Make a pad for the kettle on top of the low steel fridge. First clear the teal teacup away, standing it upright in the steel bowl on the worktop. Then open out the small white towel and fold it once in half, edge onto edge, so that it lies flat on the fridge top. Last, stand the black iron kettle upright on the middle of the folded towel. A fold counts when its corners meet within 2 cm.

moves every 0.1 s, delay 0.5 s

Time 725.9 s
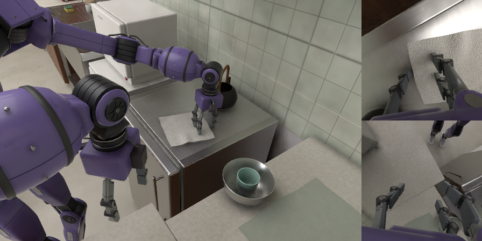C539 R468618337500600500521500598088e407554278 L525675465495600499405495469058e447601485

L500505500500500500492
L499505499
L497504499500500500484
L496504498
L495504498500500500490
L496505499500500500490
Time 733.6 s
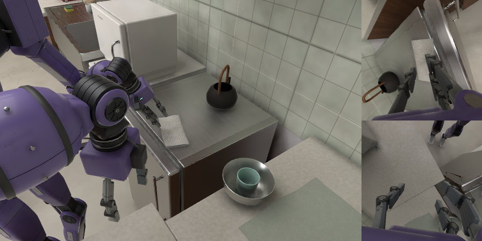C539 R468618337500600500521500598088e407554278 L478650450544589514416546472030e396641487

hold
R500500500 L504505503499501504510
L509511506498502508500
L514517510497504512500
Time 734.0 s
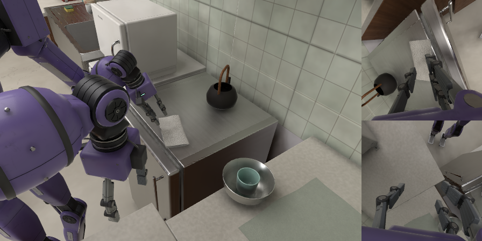C539 R468618337500600500521500598088e407554278 L477649450540590513414543471030e399641486

L518522513496505516500e520487508
L520526514495505518500e526478517
L520528514495505518500e528474520
L516529512496504514500e522477518
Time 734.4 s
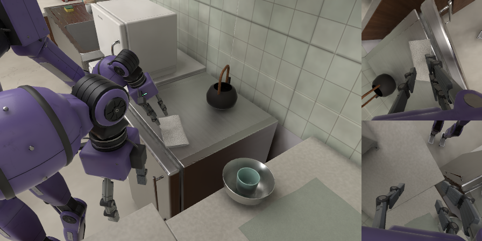C539 R468618337500600500521500598088e407554278 L479651451535593511411537472030e401640486

L512528508497502509500e515481516
L507522505498501504500e508486512
L503515503499500502500e503494506
L501508501
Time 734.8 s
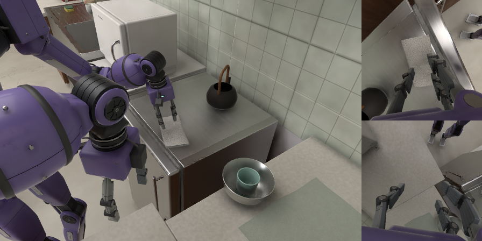C539 R468618337500600500521500598088e407554278 L489664458507600502403507478040e412632491

hold
hold
hold
L500500500
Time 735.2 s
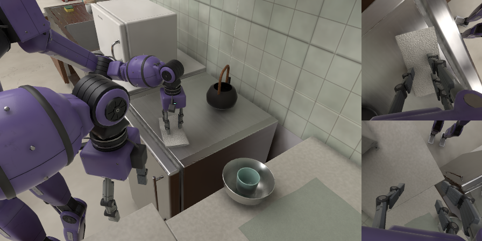C539 R468618337500600500521500598088e407554278 L491672460500600500402500479040e417626496

hold
L501500499
hold
hold
hold
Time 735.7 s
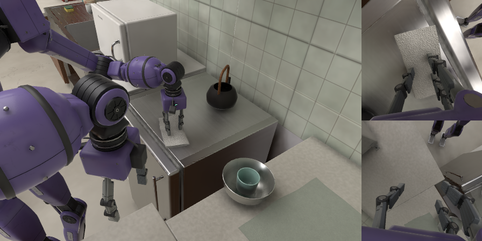C539 R468618337500600500521500598088e407554278 L491673460500600500402500479040e417626496

L500501500
L500503499
L500505500
L500505500
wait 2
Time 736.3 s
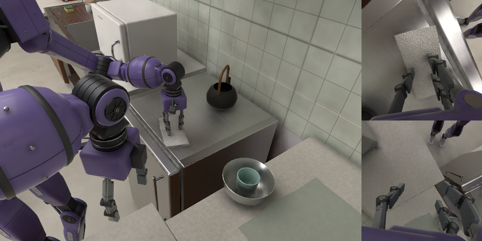C539 R468618337500600500521500598088e407554278 L492673460500600500402500479040e417626496

L503502502
L508502505
L513502509
L514502510
L511502508
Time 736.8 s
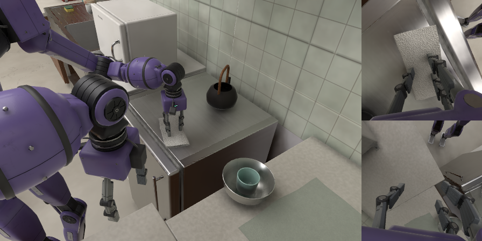C539 R468618337500600500521500598088e407554278 L492674460500600500402500479040e417626496

L506502504
hold
hold
L501493501500501500500
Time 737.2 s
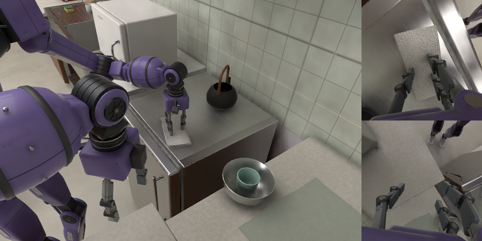C539 R468618337500600500521500598088e407554278 L495674462499600500402499479040e420624495

L502484503501503499519
L505471506501505498500e507483513
L508461509500506498500e513467523
L514458515500507498500e515461525
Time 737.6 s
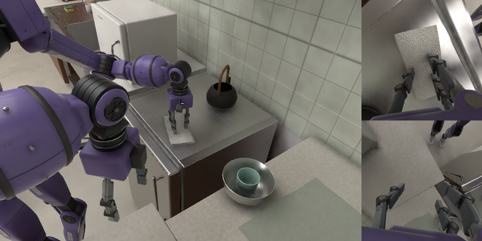C539 R468618337500600500521500598088e407554278 L497674463500600500402499479040e421624495

L519461521501509497500e513468518
L523464524501510496500e510475512
L525464525500509495500e509476509
L525465526500509495500
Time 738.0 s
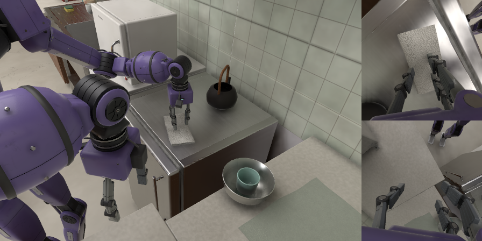C539 R468618337500600500521500598088e407554278 L499664465501600501401501485040e424616501

L525466527501510495500
L525467527501510495500
L526467527501509494500
L527470528501510494500
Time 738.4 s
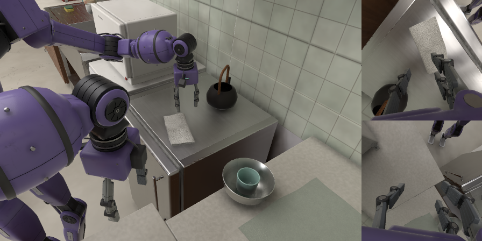C539 R468618337500600500521500598088e407554278 L508647474507600501400507498059e429603507

L528473530501510494500
L530478532501510495500
L532483533501510495500
L532490533500510495500
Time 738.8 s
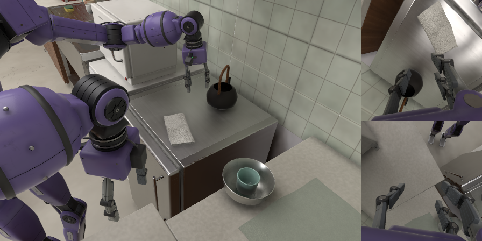C539 R468618337500600500521500598088e407554278 L519632486514599500402514513059e433593509

L529496531500509495500
L522500523501506496500
L514502514501504497500
L507503507
